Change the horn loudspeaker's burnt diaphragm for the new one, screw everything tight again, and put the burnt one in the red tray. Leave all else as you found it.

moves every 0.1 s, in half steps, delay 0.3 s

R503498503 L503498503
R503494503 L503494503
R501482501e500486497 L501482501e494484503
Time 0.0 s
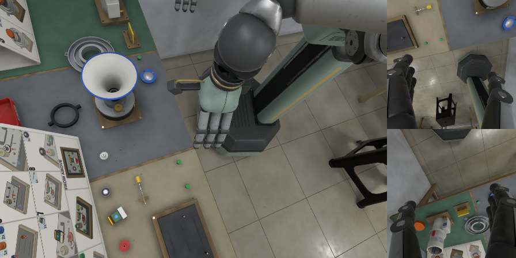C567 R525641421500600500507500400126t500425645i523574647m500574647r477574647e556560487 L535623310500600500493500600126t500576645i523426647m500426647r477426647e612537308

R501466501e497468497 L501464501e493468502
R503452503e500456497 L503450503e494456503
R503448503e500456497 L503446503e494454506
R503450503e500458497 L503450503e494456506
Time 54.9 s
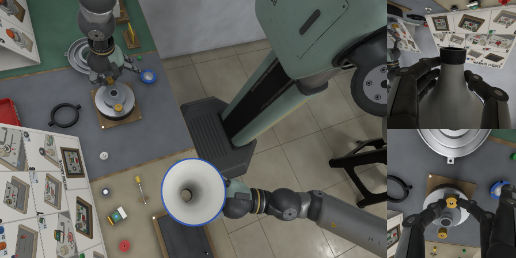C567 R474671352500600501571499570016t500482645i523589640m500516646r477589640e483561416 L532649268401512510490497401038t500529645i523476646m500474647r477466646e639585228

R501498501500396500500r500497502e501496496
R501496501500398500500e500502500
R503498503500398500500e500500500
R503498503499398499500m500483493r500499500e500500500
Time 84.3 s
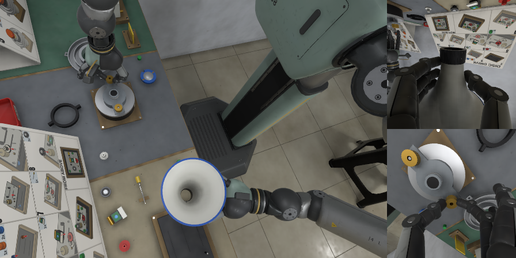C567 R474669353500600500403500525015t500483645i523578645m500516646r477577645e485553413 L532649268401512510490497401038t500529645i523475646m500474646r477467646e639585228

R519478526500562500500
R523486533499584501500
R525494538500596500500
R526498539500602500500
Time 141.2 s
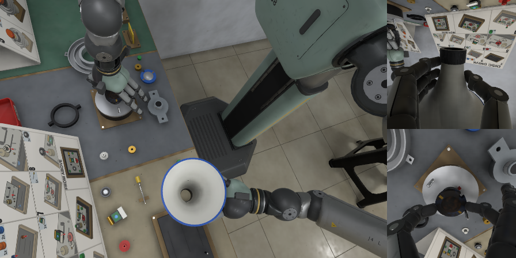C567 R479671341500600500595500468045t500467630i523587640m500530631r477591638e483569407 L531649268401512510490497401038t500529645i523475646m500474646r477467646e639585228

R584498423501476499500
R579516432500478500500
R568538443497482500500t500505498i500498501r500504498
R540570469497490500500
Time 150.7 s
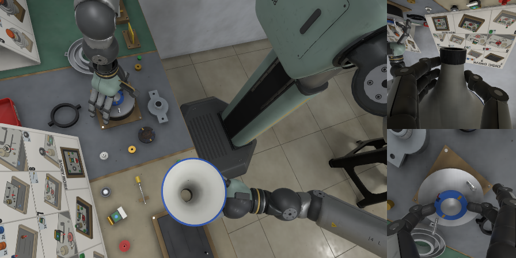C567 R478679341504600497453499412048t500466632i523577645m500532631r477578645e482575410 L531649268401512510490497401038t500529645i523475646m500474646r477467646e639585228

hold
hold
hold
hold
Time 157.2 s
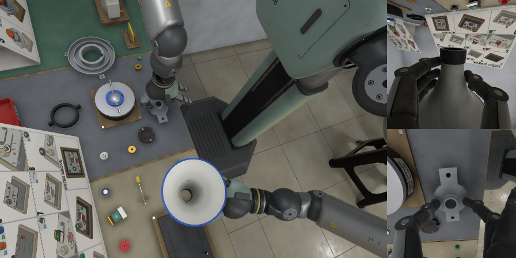C567 R513683341500600500593500535037t500472645i523601631m500526646r477600632e488562392 L532649268401512510490497401038t500529645i523475646m500474646r477467646e639585228

Rt500505500m500496500
Rt500500499m500496500
Rt500499500m500496500
Rt500506498i500502498m500492498r500501499
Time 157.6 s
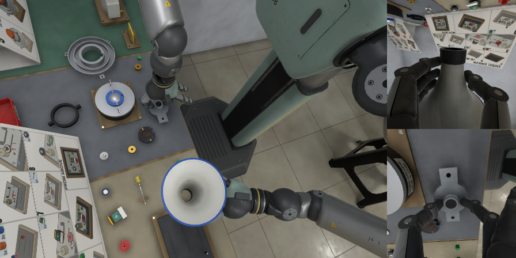C567 R513683341500600500594500535027t500477645i523600631m500522646r477601631e488562392 L532649268401512510490497401038t500529645i523475646m500474646r477467646e639585228

Rt500513496i500499501m500484494r500498502
R501498501t500518494i500495504m500478491r500494505
Ri500493505m500478491r500492506
Rt500517494i500493505m500477490r500492506
Rt500516494i500493505r500493505
Ri500493504r500493504
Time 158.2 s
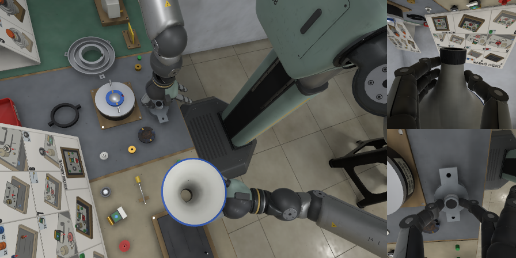C567 R513683341500600500594500535022t500479644i523597634m500519646r477598634e488562392 L531649268401512510490497401038t500529645i523475646m500474646r477467646e639585228

Ri500493504r500494504
R500494503i500495503r500495503
R500478503i500494503r500495503
R500454503r500497501e504464510
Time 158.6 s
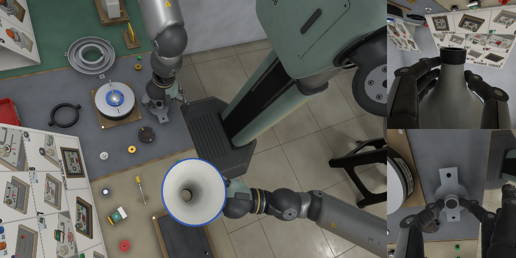C567 R513682341500600500594500535022t500479644i523588640m500519646r477588640e488562392 L532649268401512510490497401038t500529645i523475646m500474646r477467646e639585228

R501422501e508440518
R497402503i500496502r500498501e511430527
R469414504r500496502e507440537
R435438504e504460540
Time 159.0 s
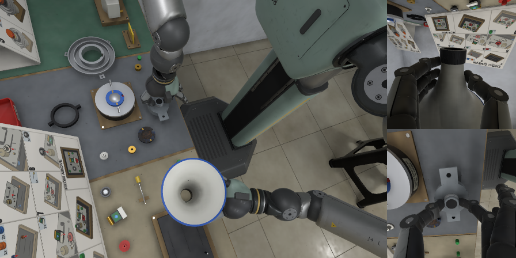C567 R512676341500600500593500536022t500479644i523581644m500519646r477583643e488559393 L531649268401512510490497401038t500529645i523475646m500474646r477467646e639585228

R407466502e499480533
R393488503e496496521
R391500501e495508511
R398508502500500500500e494514503
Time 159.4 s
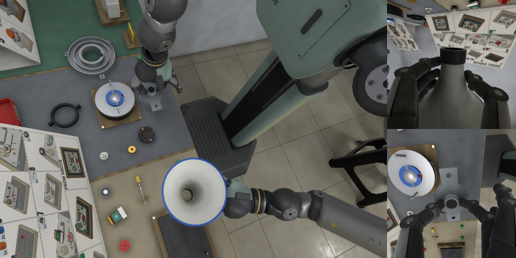C567 R503659341500600500593500536022t500479644i523578645m500519646r477580645e490546401 L532649268401512510490497401038t500529645i523475646m500474646r477467646e639585228

R436522503
R472532501
R493524502
hold
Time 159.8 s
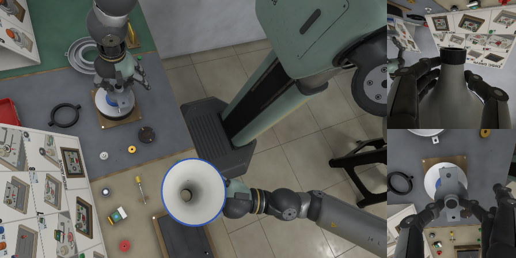C567 R480660341501600500594499535022t500479644i523578645m500519646r477579645e489547404 L531649268401512510490497401038t500529645i523475646m500474646r477467646e639585228

hold
hold
hold
R500502503
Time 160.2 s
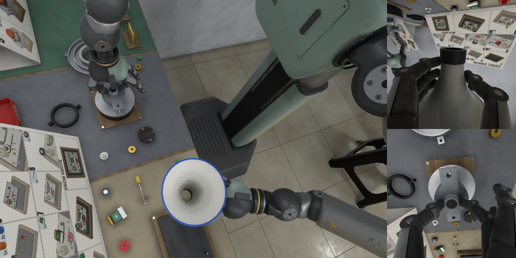C567 R479665341500600500593500536022t500479644i523578645m500519646r477579645e488550403 L532649268401512510490497401038t500529645i523475646m500474646r477467646e639585228

R502506504500502500500
R502508504
R502510504
R502510504
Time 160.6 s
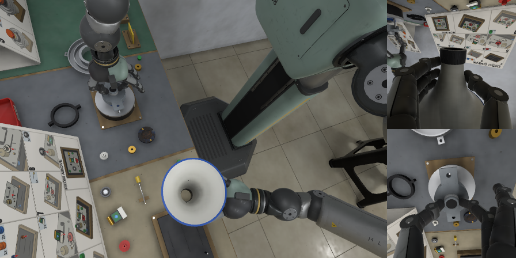C567 R478665341500600500594500535022t500479644i523578645m500519646r477579645e488550403 L532649268401512510490497401038t500529645i523475646m500474646r477467646e639585228

R502508504
R501506501
R501508501e496516499
R501508501e493522504
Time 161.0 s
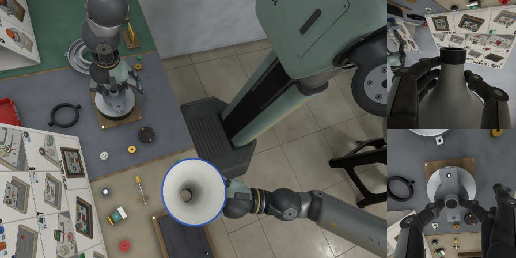C567 R478668342500600501594500535022t500479644i523578645m500519646r477579645e487552403 L531649268401512510490497401038t500529645i523475646m500474646r477467646e639585228

R502508504e493522504
R500506503
R502506504
R503504503
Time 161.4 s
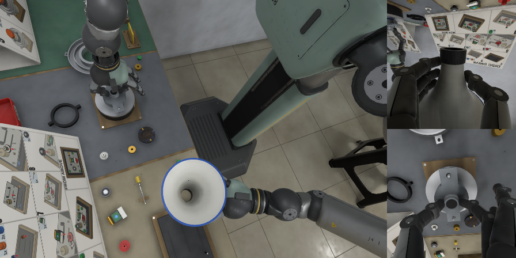C567 R479670342500600501594500535022t500479644i523578645m500519646r477579645e486555403 L532649268401512510490497401038t500529645i523475646m500474646r477467646e639585228

hold
hold
Rt500508498m500488496
R500498503500498500500t500501500m500499500
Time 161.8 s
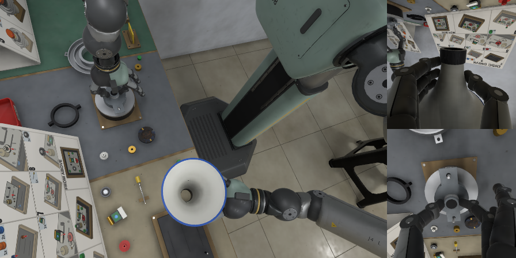C567 R479671342500600501594500535022t500479644i523578645m500519646r477579645e486557403 L532649268401512510490497401038t500529645i523475646m500474646r477467646e639585228

Rt500499500m500501500
hold
Rt500499500m500500499
Rt500499500
Rt500495500i500502499m500504500r500502499
Rt500494500i500513493m500505500r500512493
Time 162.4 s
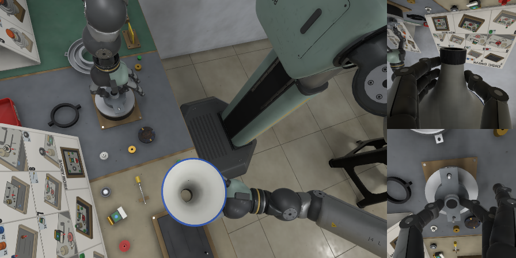C567 R478671342500600501593500536026t500478645i523578645m500522646r477579645e486557403 L532649268401512510490497401038t500529645i523475646m500474646r477467646e639585228

Rt500496500i500514492r500514492
Ri500514492m500502500r500514492
R502490504i500512491r500513491
R504472507i500510492r500510492
R511462527i500507494
